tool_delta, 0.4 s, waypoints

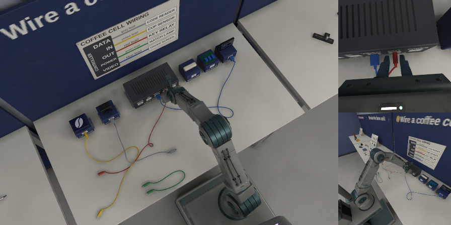R -20 1390 652, -25 85 46, 87 -1 49, 23. Base. Camera 1441, -1 93 36, 100 1 0

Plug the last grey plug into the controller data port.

R495499484500500501500 B500500500
